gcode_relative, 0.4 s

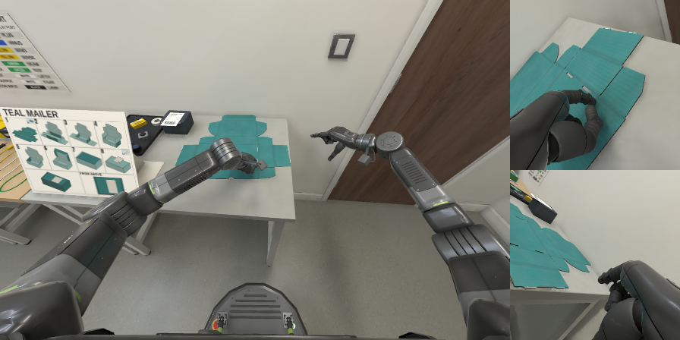R 626 -267 930, 37 37 -85, 60 60 53, 72, tips 15 -12 123, 15 106 124, 6 44 75, -10 40 67, -21 39 59. L 526 37 862, -3 1 -100, -94 34 4, 0, tips 33 -78 95, 29 -112 121, 6 -40 64, -10 -38 59, -22 -37 55. Base. Camera 92 0 1384, 67 1 -75, 1 -100 0

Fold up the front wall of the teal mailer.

T1 G91 G1 X0.0 Y0.0 Z0.0 A0.0 B0.0 C0.0 S71.7
T2 G91 G1 X-35.6 Y-23.9 Z-0.2
T2 M100 (index) -0.2 1.0 0.5
